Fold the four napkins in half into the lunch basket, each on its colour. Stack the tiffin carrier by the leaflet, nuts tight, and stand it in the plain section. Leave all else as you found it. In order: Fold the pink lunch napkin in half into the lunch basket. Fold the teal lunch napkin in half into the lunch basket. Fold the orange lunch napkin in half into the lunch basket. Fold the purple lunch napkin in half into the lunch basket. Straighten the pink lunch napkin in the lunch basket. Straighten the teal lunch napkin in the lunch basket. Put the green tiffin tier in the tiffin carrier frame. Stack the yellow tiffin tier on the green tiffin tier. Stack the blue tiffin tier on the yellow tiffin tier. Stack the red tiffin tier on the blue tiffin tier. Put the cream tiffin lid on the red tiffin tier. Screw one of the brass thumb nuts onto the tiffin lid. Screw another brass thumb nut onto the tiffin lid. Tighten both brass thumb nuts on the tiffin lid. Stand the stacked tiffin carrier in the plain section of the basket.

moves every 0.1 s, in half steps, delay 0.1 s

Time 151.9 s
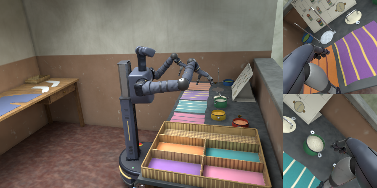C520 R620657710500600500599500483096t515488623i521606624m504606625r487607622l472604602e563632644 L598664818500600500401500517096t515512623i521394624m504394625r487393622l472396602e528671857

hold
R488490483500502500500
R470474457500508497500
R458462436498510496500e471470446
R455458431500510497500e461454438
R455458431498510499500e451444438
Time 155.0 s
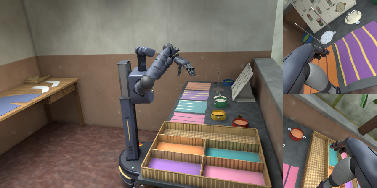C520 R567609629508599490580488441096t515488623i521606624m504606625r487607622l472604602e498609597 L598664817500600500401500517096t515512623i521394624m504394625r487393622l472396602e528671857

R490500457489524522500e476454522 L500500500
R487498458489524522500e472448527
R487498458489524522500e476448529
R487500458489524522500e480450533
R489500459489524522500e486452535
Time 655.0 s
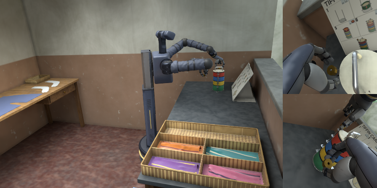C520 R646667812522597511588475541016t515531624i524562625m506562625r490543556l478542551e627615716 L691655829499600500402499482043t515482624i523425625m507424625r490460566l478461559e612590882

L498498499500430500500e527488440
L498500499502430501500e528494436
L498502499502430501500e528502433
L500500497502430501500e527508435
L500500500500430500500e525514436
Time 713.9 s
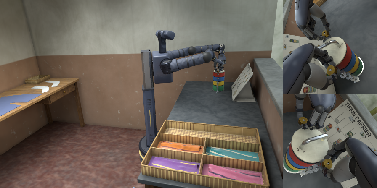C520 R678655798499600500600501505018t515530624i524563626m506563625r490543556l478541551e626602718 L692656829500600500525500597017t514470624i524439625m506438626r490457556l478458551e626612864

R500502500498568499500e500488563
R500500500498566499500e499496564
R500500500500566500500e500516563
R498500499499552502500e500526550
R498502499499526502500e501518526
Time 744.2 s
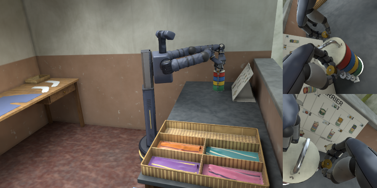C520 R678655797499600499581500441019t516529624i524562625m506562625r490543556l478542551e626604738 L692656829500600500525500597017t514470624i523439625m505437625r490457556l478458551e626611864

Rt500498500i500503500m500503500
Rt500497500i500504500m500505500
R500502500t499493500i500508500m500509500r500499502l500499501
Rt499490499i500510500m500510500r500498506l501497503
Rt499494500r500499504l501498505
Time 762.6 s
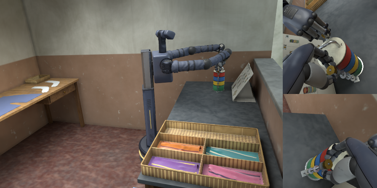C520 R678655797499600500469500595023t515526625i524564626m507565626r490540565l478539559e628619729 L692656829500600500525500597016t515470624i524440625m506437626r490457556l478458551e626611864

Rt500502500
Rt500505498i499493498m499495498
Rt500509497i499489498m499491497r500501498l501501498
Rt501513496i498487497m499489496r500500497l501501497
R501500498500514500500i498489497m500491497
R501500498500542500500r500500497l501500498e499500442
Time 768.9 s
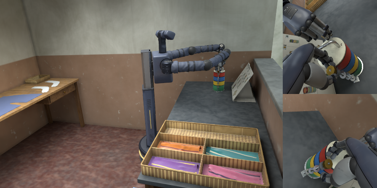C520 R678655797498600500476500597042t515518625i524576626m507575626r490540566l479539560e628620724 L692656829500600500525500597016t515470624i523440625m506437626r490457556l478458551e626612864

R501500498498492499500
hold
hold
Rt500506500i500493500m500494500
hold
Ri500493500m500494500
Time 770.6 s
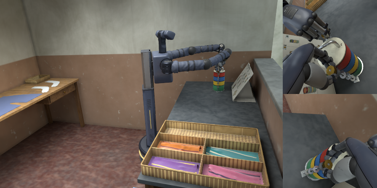C520 R678655797499600500470500595018t515529624i524562626m506563625r490540564l479539557e628619729 L692656829500600500525500597016t515470624i523440625m506437626r490457556l478458551e626612864

R502500497500560500500t502514496i498490497r500500497e497500428
R502500497500568500500r500500497l500500498
R502500497500570500500r500501497l500500498
R502500497500570500500
R501502496500568500500r500501497l500501498
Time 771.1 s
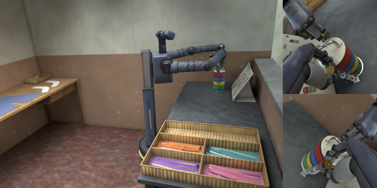C520 R678655797499600500525501597018t515530624i524562626m506563625r490540559l479540554e627618714 L692656829500600500525500597016t515470624i523440625m506437626r490457556l478458551e626612864

R501502496498568499500
R501502496498568499500
R501502496498570499500i498489496r500501499l500501499
R501502496500570500500e498462509
R501502496500568500500
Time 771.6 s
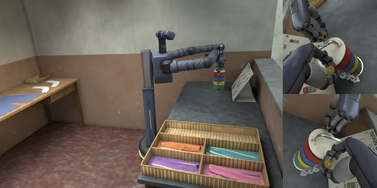C520 R678655798499600500577501563017t515530624i525562626m506563625r490541557l478541552e626611709 L692656829500600500525500597016t515470624i523440625m506437626r490457556l478458551e626612864

R501502496497568500500r499501499
R501502496497570500500
R501502496497570500500
R499502494497570500500e503480552
R499502494497570500500e501482558
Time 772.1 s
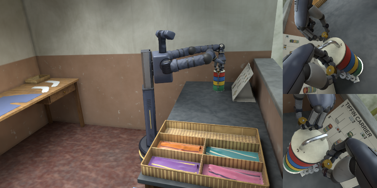C520 R679655798499600500600501506017t516530624i525562626m506562625r490542556l478542551e626605717 L692656829500600500525500597016t515470624i523440625m506437626r490457556l478458551e626612864

R499502494497568500500
R499502494497568500500t500513496i497488496m500495498r500501500
R500502497497570500500
R498502496497556500500e500522553
Re502522524
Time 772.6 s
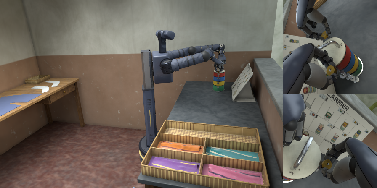C520 R679655797499600500585501447017t516529624i525562626m506561625r490543556l478542551e627603734 L692656829500600500525500597016t515470624i523440625m506437626r490457556l478458551e626612864

R498502496500508500500
hold
Lt499483495i499508497m499513494
Rt500507498i499494498m500498499
Rt501500500i500499500m500499500
Rt500498500i500502500m500502500
Rt500497500i500503500m500503500
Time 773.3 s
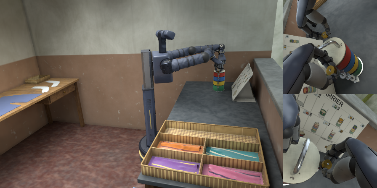C520 R679655797500600500581500442019t516528624i525562626m506562625r490543556l478542551e627606737 L692656829500600500525500597016t515470624i523440625m505437626r490457556l478458551e626612864

Rt499497500i500504500m500505500
Rt499493500i499510499m500509500r500499502l500499501
R500500500t499492500i499511499m500511500r500500504l500500503
Rr500499504l500499504
Rt500497500i500503500r500497504l501497504
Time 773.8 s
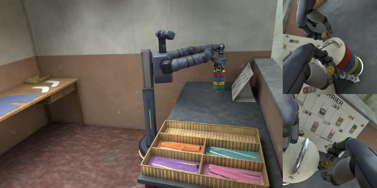C520 R678655797499600500581500441035t515521624i524572625m506571625r490542558l478541552e627606737 L692656829500600500525500597016t514470624i523440625m505438625r490457556l478458551e626612864

Rt500499500r500498504l501498504
R502500501500484500500r500498504l501499504
R502500501500454500500r500500502
R501500498500432500500r500500502
R501500498502426501500r500500502l500500501e500500427
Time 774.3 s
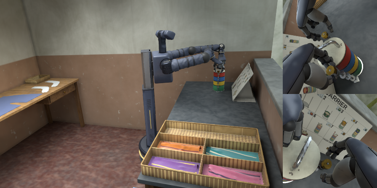C520 R678655797499600500589500455042t515518624i524575625m506575625r490540564l479539559e627606733 L692656829500600500525500597016t514470624i523440625m505437626r490457556l478458551e626612864

R500500500502424501500r500500502e497502430
R499498502502424501500e497508435
R500500500502426501500e495516441
R503500500503426500500e494520448
R502500501503426500500e496524459
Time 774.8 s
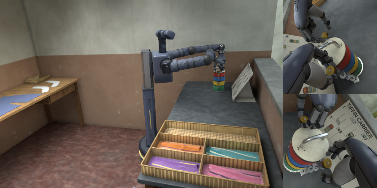C520 R678655797499600499597501523042t515518624i524575625m506575625r490540566l479539560e627607715 L692656829500600500525500597016t514470624i523440625m505438625r490457556l478458551e626612864

R502498501502426501500e496524469
R500500500502426501500e499528482
R502500501503424500500
R502500501501424498500
R500502500500424500500
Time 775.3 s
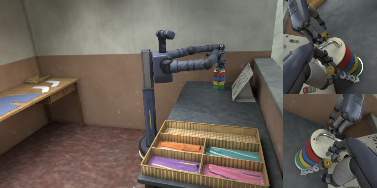C520 R678655797499600500560501580042t515518624i524575625m506575625r490540566l479539560e626614708 L692656829500600500525500597016t514470624i523440625m505438625r490457556l478458551e626611864

R502500501500424500500
R502502501500426500500
R500502503500426500500
R500502500500424500500
R500500500500440500500
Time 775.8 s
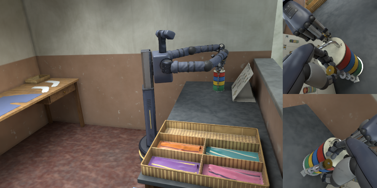C520 R679655797499600500495500600042t515518624i524575625m506575625r490540566l479539560e628621720 L692656829500600500525500597016t514470624i523440625m505438625r490457556l478458551e626611864

R499500502500470500500
R500500500
hold
hold
Rt500505500i500495500m500495500
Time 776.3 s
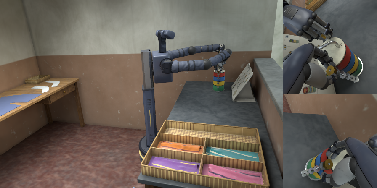C520 R678655797499600500468500595042t515518624i524575625m506575625r490540566l479539560e628620729 L692656829500600500525500597016t514470624i523440625m505438625r490457556l478458551e626611864

hold
Rt500505500i500495500
Rt500504500i500495500m500495500
Rt500504500i500495500
Rt500504500i500495500m500495500
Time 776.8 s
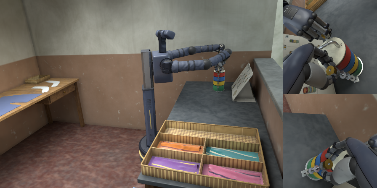C520 R678655797499600499469500595029t515524624i524568625m506569625r490540566l479539560e628620729 L692656829500600500525500597016t514470624i523440625m505438625r490457556l478458551e626611864

Rt500504500i500495500m500495500
Rt500504500i500495500m500495500
Rt500505500i499495500m500501500
Rt500505500i499499500
Rt500503499i499498499m500497499
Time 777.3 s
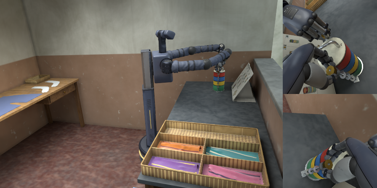C520 R678655797499600499469500595020t515529625i524562626m506566626r490540566l479539560e628620730 L692656829500600500525500597016t514470624i523440625m505437625r490457556l478458551e626611864

Rt500506498i499495498m500494498r500501498l500500498
Rt500505498r500500497l501500497
Rt500507498
R503500500500516500500t501508498i499494499m500495499r500500497l501501497
R503500500500542500500t501509498r500500497e498504443
R501500498500558500500l500500498e495500426
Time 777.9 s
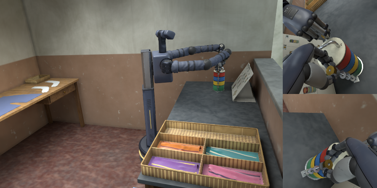C520 R678655797499600499477500597018t515530624i524562626m506564625r490540562l479540556e628620728 L692656829500600500525500597016t514470624i523440625m505437625r490457556l478458551e626611864

R502500497500564500500t501510497i499494498m500495498r500500497l500500498
R502500497500566500500t501511496i499492497m500493497l500500498
R501500498498568499500t501512496r500501497l500501498
R501500498498568499500l500501498
R502500497501566498500r500501498
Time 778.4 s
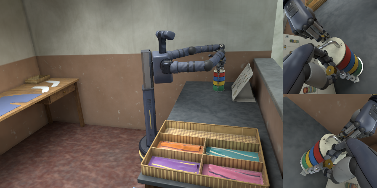C520 R678655797499600499536501593017t515531624i525562625m506564625r490540558l479540553e627618712 L692656829500600500525500597016t514470624i523440625m505437625r490457556l478458551e626612864

R502500497500566500500r500501498l500501499e495464484
R501500496498566499500
R501500496498566499500
R501500496498568499500r500501499l500501499
R504500495497568500500
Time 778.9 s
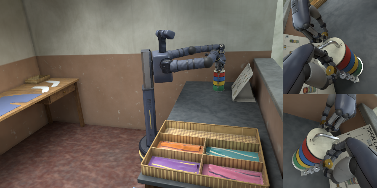C520 R678655797499600500582501557017t515531624i525562625m506565625r490542556l478541551e626610709 L692656829500600500525500597016t514470624i523440625m505437625r490457556l478458551e626611864

R501500496497568500500e502474537
R501500496498568499500e503474542
R502500494497566500500e504480548
R502500494497566500500e503486555
R499500494497568500500e503492560
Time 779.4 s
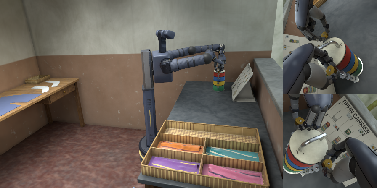C520 R678655798499600500600501500017t516531624i525562625m506564625r490542556l478542551e627605719 L692656829500600500525500597016t514470624i523440625m505437625r490457556l478458551e626611864

R499500494497554500500e501496548
R500500493497528500500e499496524
hold
hold
hold
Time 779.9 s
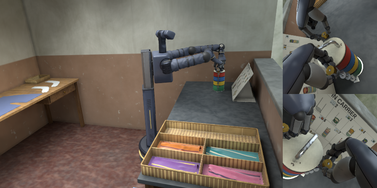C520 R678655798500600500595501470017t517531624i525562625m506563625r490542556l478542551e627604728 L692656829500600500525500597016t514470624i523440625m505437625r490457556l478458551e626612864

Rt499506499i498495499m500497499
Rt500501500i500500501m500500501
Rt500499500i500502500m500502500
Rt500498500i500503500m500503500
Rt500496500i500503499m500504500
R500500500t499492500i500509499m500508500r500499502l500499501
Rt499490500i499510499m500508500r500498506l501497503
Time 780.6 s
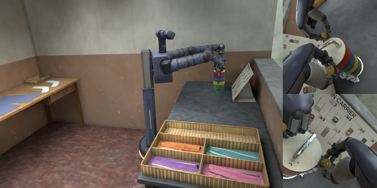C520 R678655797499600500595501469025t517527624i525567626m506567625r490542556l478542551e627603728 L692656829500600500525500597016t514470624i523440625m505437625r490457556l478458551e626612864

Rt499493500m500507500r500499505l500499504
Ri499503500r500499503l501498504
Rr500500502l500499506
R500500500500484500500r500500502
R500502500500454500500r500500502
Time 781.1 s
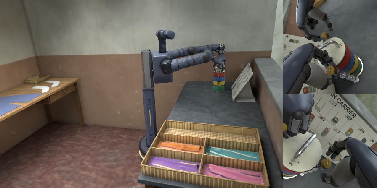C520 R678655797499600499596501470042t515519624i524576625m506575625r490540562l479539557e627603728 L692656829500600500525500597016t514470624i523440625m505437625r490457556l478458551e626612864

R501502498502432501500r500500502
R503500500502426501500r500500502
R502498501503426500500r500500502e495512444
R499500502503426500500i499500500r500500502e493514450
R500500500502426501500e494520458
